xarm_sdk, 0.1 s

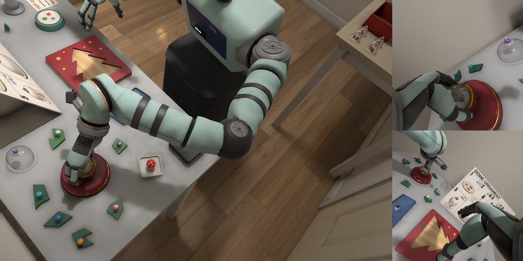R 460 -112 198, 0 0 -100, 100 0 0, 81, tips 13 -10 103, 18 89 104, 3 90 105. L 694 155 61, -1 0 -100, -86 -51 1, 51, tips 13 -8 105, 18 -71 105, 3 -71 105. Base. Camera 754 443 725, -45 -26 -85, -74 64 20
right.set_servo_cartesian([459.6, -112.0, 197.5, -179.8, 0.1, 90.0])
right.set_gripper_position(850)
right.move_thumb(12.6, -10.3, 103.3)
right.move_index(17.8, 89.0, 104.3)
right.move_middle(3.4, 89.6, 105.3)
left.set_servo_cartesian([694.3, 155.3, 61.3, 179.6, -0.1, -59.5])
left.set_gripper_position(535)
left.move_thumb(13.4, -7.6, 104.5)
left.move_index(17.8, -71.2, 105.2)
left.move_middle(3.3, -70.7, 104.9)
base.move(0.0, 0.0, 0.0)

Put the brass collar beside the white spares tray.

right.set_servo_cartesian([459.2, -111.6, 197.7, -179.9, 0.1, 90.0])
left.set_servo_cartesian([695.0, 155.7, 62.6, 179.8, 0.1, -44.0])
left.set_gripper_position(378)
left.move_thumb(14.4, -26.1, 102.5)
left.move_index(16.8, -58.7, 104.2)
left.move_middle(3.8, -66.2, 105.0)
